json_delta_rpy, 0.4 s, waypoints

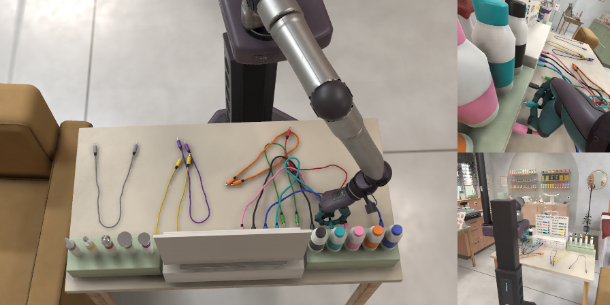R 557 89 835, 36 -9 -93, -24 -97 0, 1, tips 16 35 106, 19 56 108, 6 45 63, -10 43 55, -22 42 50. Base. Camera 1097 -319 2581, -44 8 -90, 22 98 -1

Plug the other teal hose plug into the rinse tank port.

{"arm": {"position": {"x": -0.9, "y": -1.9, "z": 2.4}, "grip": 0.00, "thumb": {"thumb_x": 4.9, "thumb_y": 20.9, "thumb_z": -13.0}, "index": {"index_x": 4.0, "index_y": -19.5, "index_z": -13.5}, "middle": {"middle_x": 0.0, "middle_y": 0.6, "middle_z": -0.6}, "ring": {"ring_x": -0.4, "ring_y": 0.4, "ring_z": -0.1}, "little": {"little_x": -0.4, "little_y": 0.0, "little_z": -0.5}}, "base": {"forward": 0.1, "left": 0.0, "turn_left": 0.0}}
